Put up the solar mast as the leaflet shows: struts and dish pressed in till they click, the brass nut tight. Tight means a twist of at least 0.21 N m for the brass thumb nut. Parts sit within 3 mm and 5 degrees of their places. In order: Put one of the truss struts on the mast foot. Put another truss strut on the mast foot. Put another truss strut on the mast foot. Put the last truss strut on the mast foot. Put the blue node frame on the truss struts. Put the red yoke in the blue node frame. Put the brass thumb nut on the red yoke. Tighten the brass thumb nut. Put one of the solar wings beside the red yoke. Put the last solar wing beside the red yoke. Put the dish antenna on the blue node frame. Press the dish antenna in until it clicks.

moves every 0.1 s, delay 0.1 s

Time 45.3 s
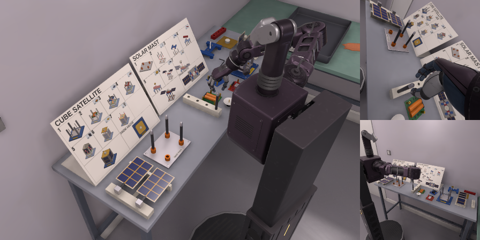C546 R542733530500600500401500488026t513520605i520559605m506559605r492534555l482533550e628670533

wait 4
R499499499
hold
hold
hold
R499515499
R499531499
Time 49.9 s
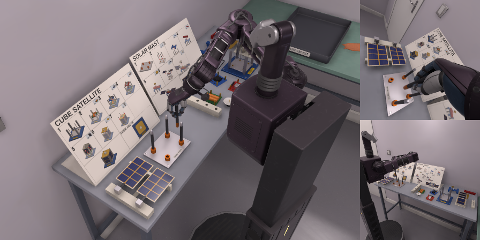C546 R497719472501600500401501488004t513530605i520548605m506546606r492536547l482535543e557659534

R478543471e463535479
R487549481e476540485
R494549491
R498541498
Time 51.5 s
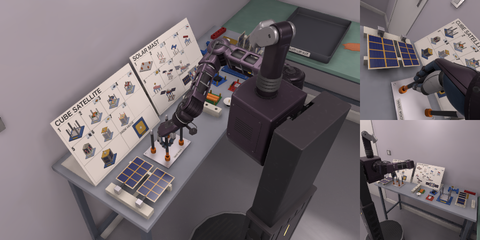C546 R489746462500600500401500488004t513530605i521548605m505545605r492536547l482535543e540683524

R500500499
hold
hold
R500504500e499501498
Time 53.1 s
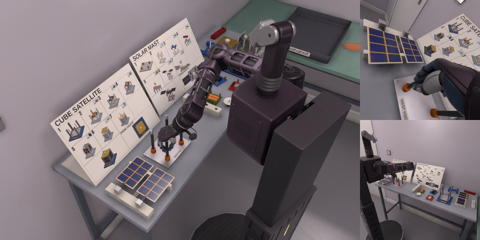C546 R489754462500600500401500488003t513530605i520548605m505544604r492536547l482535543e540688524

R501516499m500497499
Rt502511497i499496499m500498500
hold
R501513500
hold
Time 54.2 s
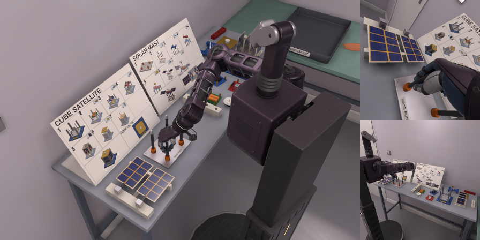C546 R489755462500600500401500488002t512531605i520549606m505542604r492536547l482535543e540689523

hold
hold
R500497499t501505499i500497499m500498499
R500496499t500499500i500499500m500499500
Rt500498500i500502500m500502500
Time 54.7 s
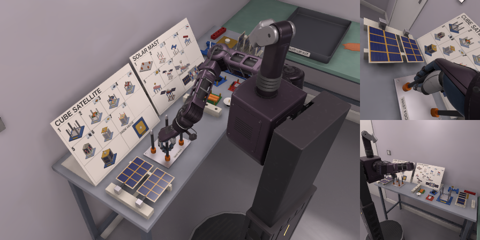C546 R489754462500600500401500488003t512530605i520549606m505543605r492536547l482535543e541689524

Rt500496500i500504500m500505500
Rt500491499i500510499m500514499r500500501l500500501
Rt501492500m500516500r500499504l500498504
Ri500504499m500510500r500499503l500499503
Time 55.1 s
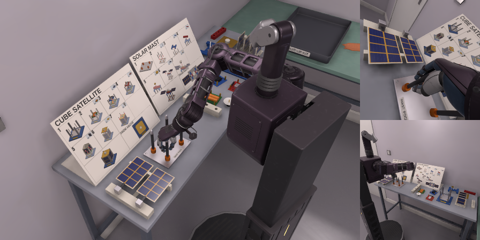C546 R489753462500600500401500488013t512525605i520554606m505549605r492536548l482535543e541688524

Rt501499500m500503501r500499505l501498504
R500498499i500499500m500499500r500499504l501499503
R500488499r500499504e498488501
R500474499l500500502e497476502
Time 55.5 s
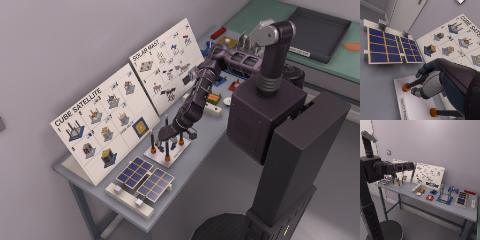C546 R489753462500600500401500488024t513521605i520558605m505559605r492534553l482533548e541688524

R500462499
R500456499
R500457499
R500461499
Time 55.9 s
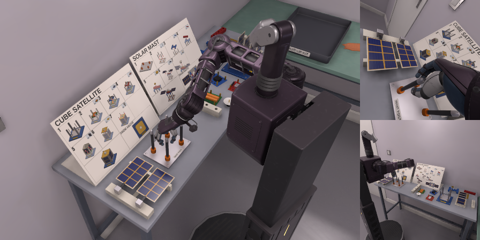C546 R489741462500600500401500488024t513521605i520558605m505558605r492533555l482533550e540678525

R500469499
R500477499e501479499
R500487499
hold
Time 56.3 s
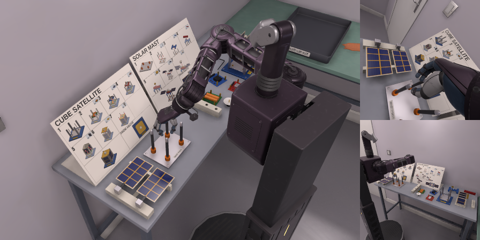C546 R489728462500600500401500488024t513521605i520558605m505558605r492533555l482533550e541669525

R500499499
hold
hold
B501498499
B505492496
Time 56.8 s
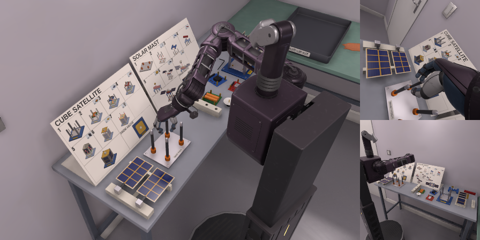C546 R489727463500600500401500488024t513521605i520558605m505558605r492533555l482533550e541667525

B511483492
B517474488
B521466484
B526458480
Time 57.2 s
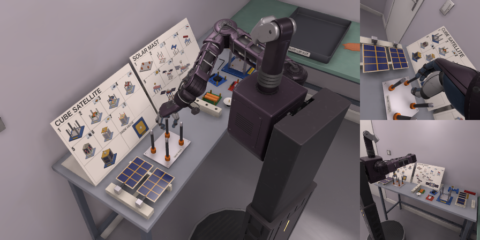C546 R491727470500600500401500490024t513521605i520558605m505558605r492533555l482533550e545667533

B529452477
B533446475
B535442473
B536441472
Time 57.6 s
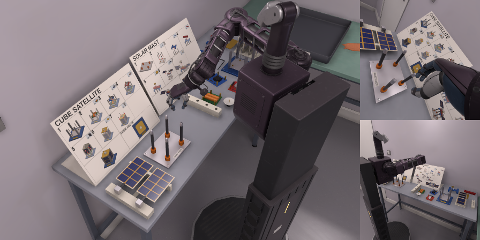C546 R501727498500600500400500496024t513521605i520558605m505558605r492533555l482533550e559667557

B537439471
B536441472
B535443473
B532447475
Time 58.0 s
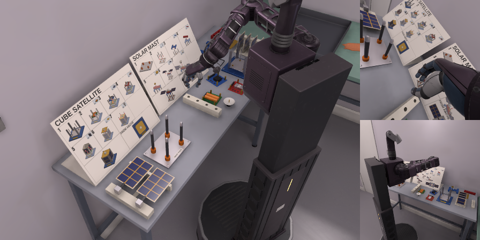C546 R517727532500600500400500505024t513521605i520558605m505558605r492533555l482533550e578667585

B529451477
B526458480
B521466483
B516474487
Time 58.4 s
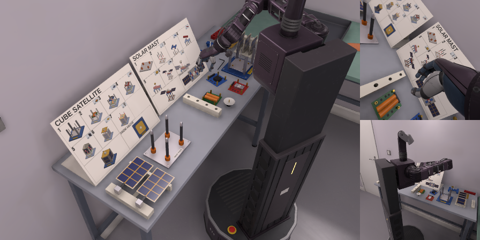C546 R532727559500600500401500511024t513521605i520558605m505558605r492533555l482533550e596667607

B511483492
B505492497
hold
hold
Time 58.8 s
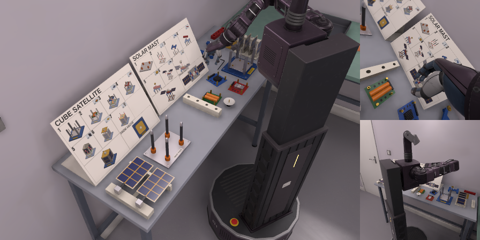C546 R538727569500600500401500514024t513521605i520558605m505558605r492533555l482533550e603667615

hold
hold
R502503518500502500500t500496500i500504501m500504501
R502506536500504500500t500486500i500514501m500514501
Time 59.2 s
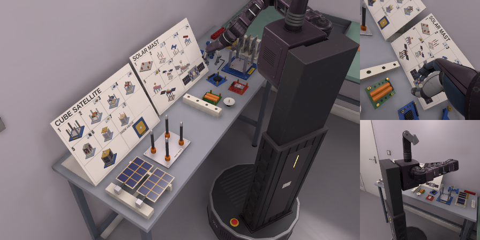C546 R537727568500600500401500514024t513521605i520558605m505558605r492533555l482533550e604667615

R504509553500507500500i500513500m500513500
R505510560500507500500
R505510561500508500500e532502509
R504510561501508500500e526499506
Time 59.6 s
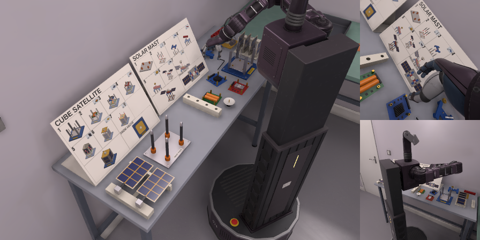C546 R538730585500600499402500521050t512508605i520571605m505571605r492533555l482533550e615669619

R504510561501508500500
R504510561501508500500
R504510562500508500500
R504511562500508500500
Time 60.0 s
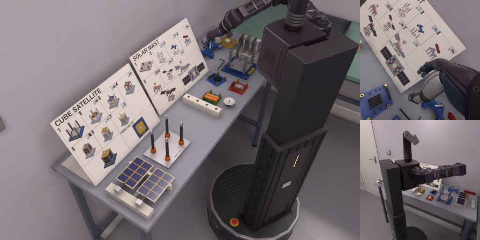C546 R540734609500600500405500531052t513507605i520572605m505572605r492533555l482533550e624669622

R504510561501507500500e505505501
R504510561501507500500e502503500
R504510561501508500500
R504512559501508500500
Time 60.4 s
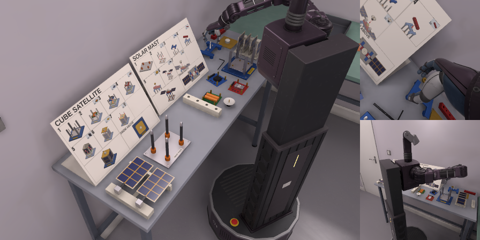C546 R542738636500600499409501541052t513507605i520572605m505572605r492533555l482533550e626672622

R503517553501507500500
R503522542501505500500
R501524526
R500521512501502500500
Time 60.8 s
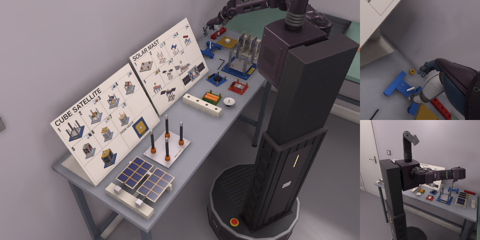C546 R543744654500600499412501548052t513507605i520572605m505572605r492533555l482533550e623678621

R499514502
R499508499
R499503498
hold
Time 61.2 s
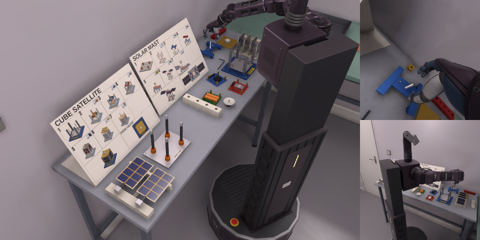C546 R543750657500600500413500549052t513507605i520572605m505572605r492533555l482533550e621683621

hold
hold
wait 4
R499511499
R498523499500501501500e493513496
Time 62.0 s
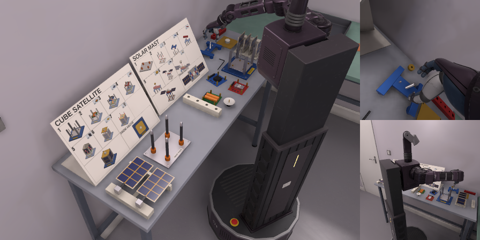C546 R543751657500600500413500549052t513507605i520572605m505572605r492533555l482533550e621683621

R498533499
R498532500
R500528500500501500500
R500521499t500504500i500495500m500495500
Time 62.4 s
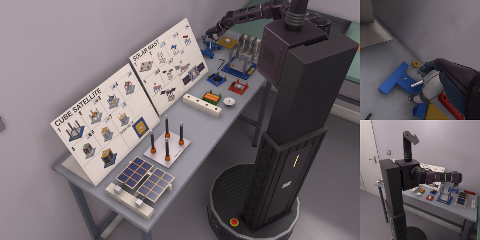C546 R543761657499600500413500550052t513507605i520572605m505572605r492533555l482533550e617690619

R500512499
R499506498t500505500i500495500m500495500
Rt500504500i500495500m500495500
Rt500504500i500495500m500495500
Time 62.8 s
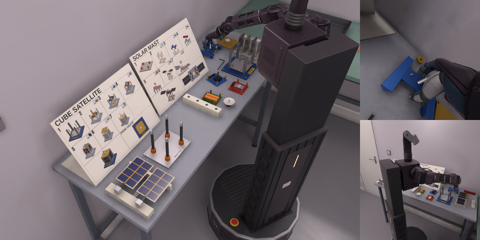C546 R543767657499600500414500551043t513511605i520567605m505567605r492533555l482533550e616694617

Rt500504500i500495500m500495500
Rt500504500i500495500m500495500
Rt500505500i500495500m500495500
Rt500504499i499498499m500499499
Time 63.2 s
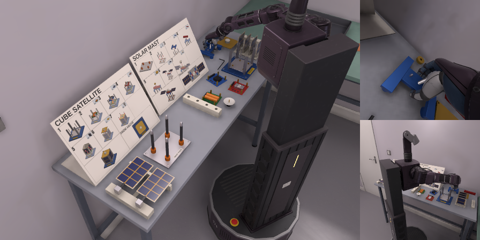C546 R542767657499600500414500551033t513515605i520561606m505561605r492533555l482533550e616694617

Rt501513497i499495499m500496498r500501498l500500498
R500492498t502520495i499492498m500492497r500500497
R501479497t502521495i499490498m500490497l501500498
R502465493500502500500t501521495i499488498m500489497r500500498l501501498
R505456486500505500500r500500498e519460511
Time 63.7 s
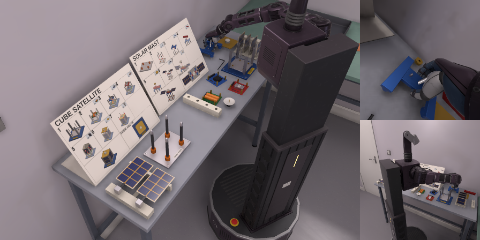C546 R543763657499600500414500551031t513517604i520561605m505561605r492534553l482533548e617692618

R509454479500508500500r500500498l500500498
R512452473500510500500r500500498l500500498
R514452469500511500500
R514452468500512500500t502521494r500500498l500500498
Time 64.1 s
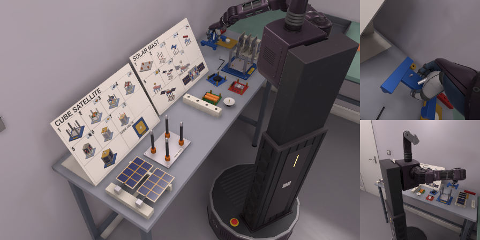C546 R546746649499600500420499560030t512517604i520560606m505560605r492534550l482534545e625678622

R514453468499512499500
R512456470499511499500e515472499
R510462474499509499500i498489497r499501499l500501499e511474498
R508470479500507500500e506478497
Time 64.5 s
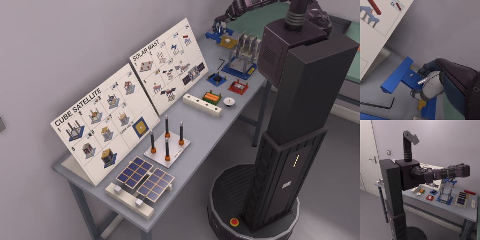C546 R552729638499600500430499571030t512517604i520560606m505560605r492534549l482534544e633667622

R506480485500505499500e504486498
Re502493499
Rr500501499
hold
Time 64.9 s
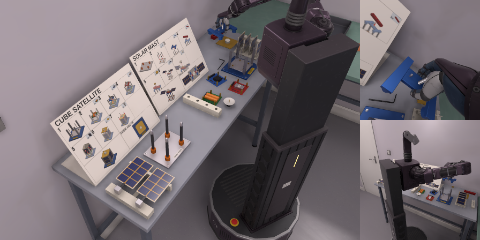C546 R554723634500600501434499575030t512517604i520560606m505560605r491534548l482535543e635661622

hold
hold
B497503501
B493508503
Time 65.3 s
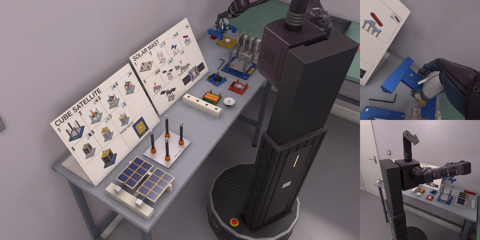C546 R554723634500600500434500575030t512517604i520560606m505560605r491535547l482535543e635661622

R499498497500500500500 B488514505
B483520507
B477526509
B472531510
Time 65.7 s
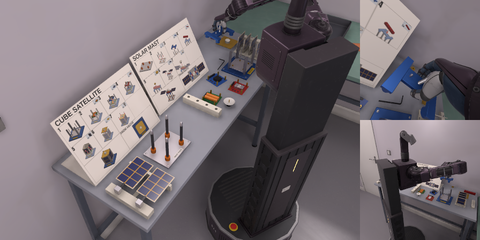C546 R549723625500600500432500574030t512517604i520560606m505560605r491535547l482535543e631661616

B468536512
B465540514
B460544516
B457547517
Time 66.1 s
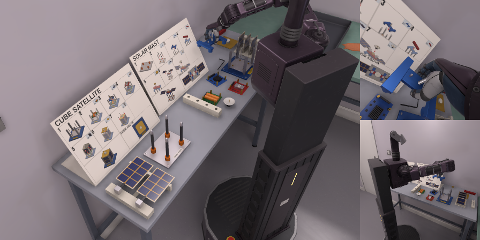C546 R537723604500600500430500571030t512517604i520560606m505560605r491535547l482535543e621661598

B455549517
B453552518
B451554519
B450556519
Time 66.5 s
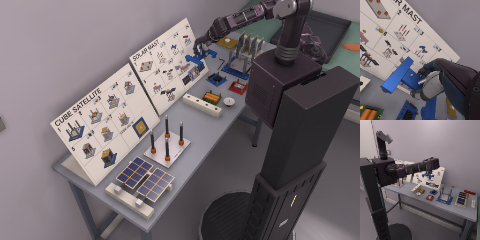C546 R523723573500600500426500567030t512517604i520560606m505560605r491535547l482535543e607661573

B450556519
Rt503521494i499489497r500501499l500501500 B451555519
R500499499 B451554519
B452552519
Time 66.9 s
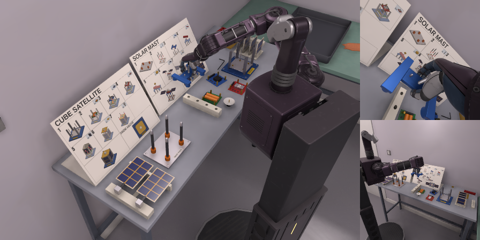C546 R508723539500600500423500563030t513517604i520560605m505560605r492536547l482535543e592661543

B454550518
B458547517
B461544515
B464540514
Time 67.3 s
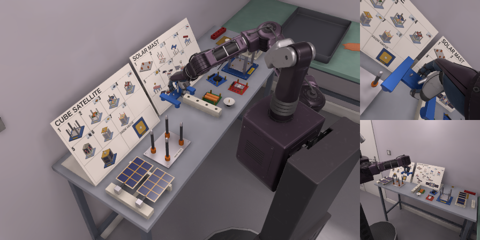C546 R497723507500600500419500559030t513517604i520560605m505560605r492536547l482536543e581661516

B468536512
B472532511
B477526509
B482520507
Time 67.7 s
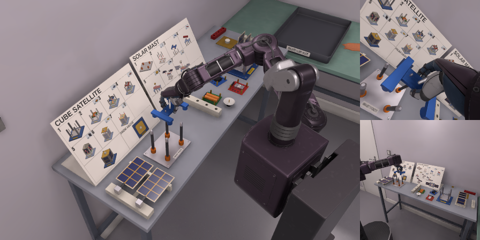C546 R491723485500600500417500556030t513517604i520560605m505560605r492536547l482536543e573661495

B487514505
B493509503
Rt501521495i499489497
hold
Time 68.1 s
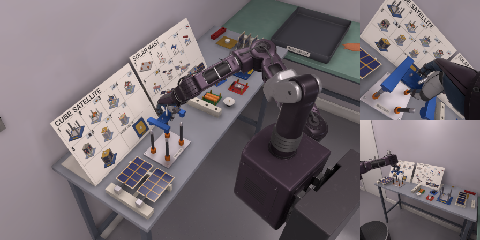C546 R488723477500600500417500555030t513517604i520560605m505560605r492536547l482536543e570661487

hold
hold
hold
hold
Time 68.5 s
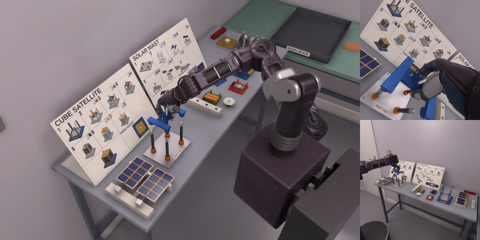C546 R488723477500600500417500555030t513517605i520560605m505560605r492536547l482536543e570661486

hold
hold
R499507499
R499514498
R499516498
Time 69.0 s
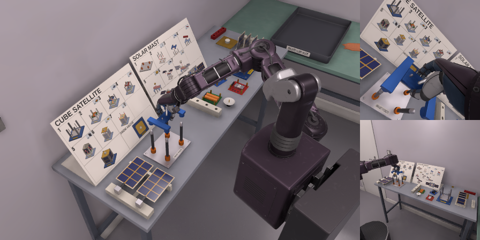C546 R488723477500600500417500555030t513517605i520560605m505560605r492536547l482536543e570661486

R499512498
R500507499
hold
R500501498
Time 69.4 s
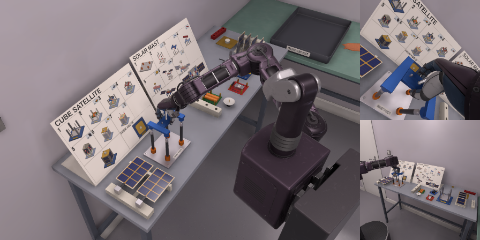C546 R488729477500600500417500555030t513517605i520560605m505560605r492536547l482536543e569665487

R500500498
hold
hold
R500502498501499500500
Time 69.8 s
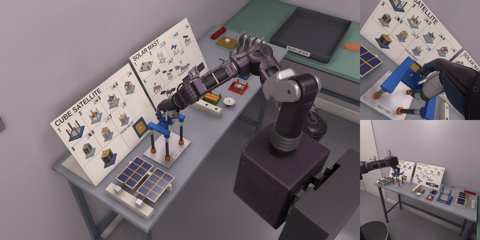C546 R488729477500600500417500555030t513517605i520560605m505560605r492536547l482536543e569665487

R500506498502499501500
R500508498
R500507498
R500506498
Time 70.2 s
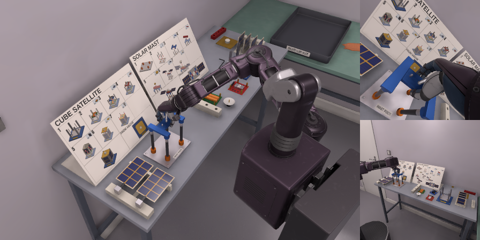C546 R488732477499600502416498555030t513517605i520560605m505560605r492536547l482536543e569667487

R500506498
hold
hold
hold
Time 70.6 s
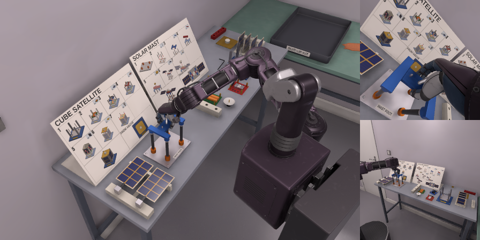C546 R488734477499600502416498555030t513517605i520560605m505560605r492536547l482536543e568669487

R500503499
R500506499
R500506498
R500502498
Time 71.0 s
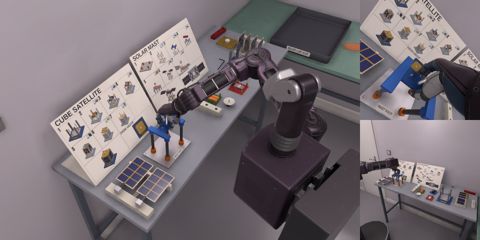C546 R488736477499600502416498555030t513517604i520560605m505560605r492536547l482536543e568670487

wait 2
Rt501511498i500495499m499495498
R500499499t500499500i500499500m500499500
Rt500498500i500502500m500502500
Rt500496500i500504500m500504500
Rt500493500i500508500m500508500r500500501l500500501
Rt500495500r500498505l500498504
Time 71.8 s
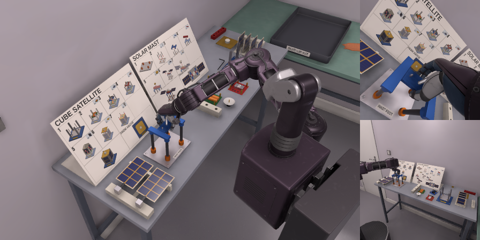C546 R488736477499600501416498555036t513514605i520562605m505562605r492536547l482536543e568670487

Rr500499504l500499503
R500492498t500501500m500501500r500498503l501498504
R500477498t500501500r500499504l501499503e502482499
R500462499
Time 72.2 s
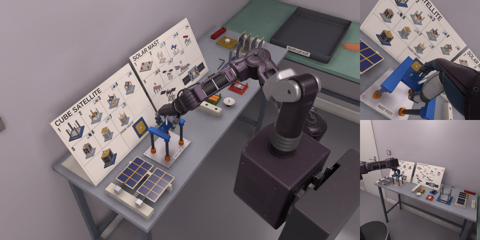C546 R488735477499600501416498555047t513509605i520569605m505569605r492534551l482534547e568670487

R500453499
R500454498r500500502l500500501
R500462498l500500501
R500474499
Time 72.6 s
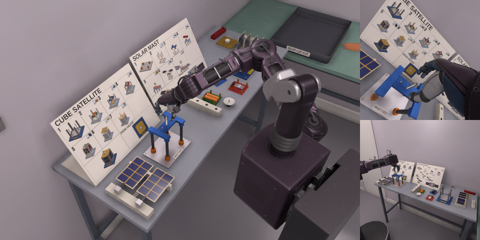C546 R488720477499600502416498555046t513510605i520569605m505569605r492533555l482533549e570660486

R499487499
hold
hold
hold
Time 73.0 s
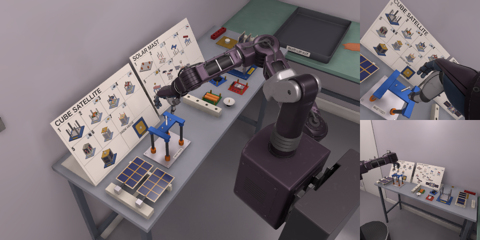C546 R488713477499600502416498554046t513510605i520569605m505569605r492533556l482533550e571656486

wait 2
B501499500
B502496500
B505490500
B509484500
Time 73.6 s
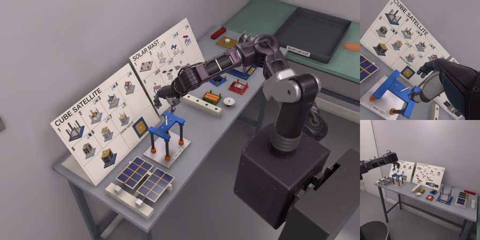C546 R488713478499600502416498555046t513510605i520569605m505569605r492533556l482533550e571656486

B513478500
B515474500
B518469500
B521463501
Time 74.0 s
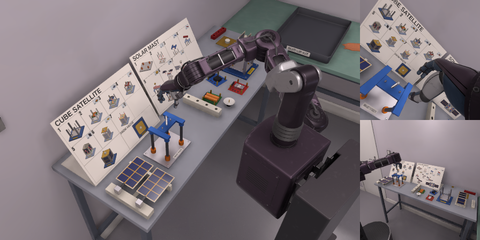C546 R491713487499600502416498555046t513510605i520569605m505569605r492533556l482533550e575656496

B523459501
B526454500
B528450500
B530446500
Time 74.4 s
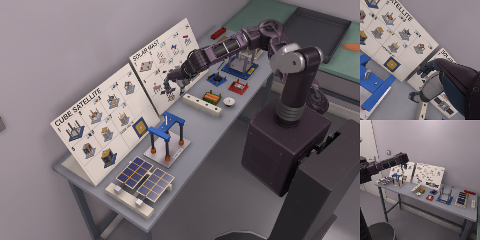C546 R497713505499600502416498554046t513510605i520569605m505569605r492533556l482533550e581656514

B532443501
B534441501
B535438500
B535437500
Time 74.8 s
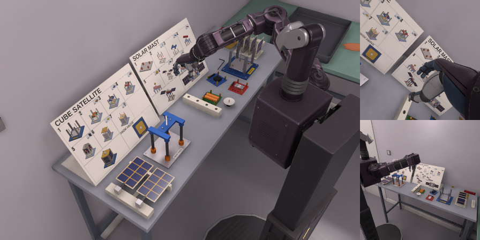C546 R506713530499600502416498554046t513510605i520569605m505569605r492533556l482533550e589656540

B536436500
B537434501
R500499498 B538433501
B538433501
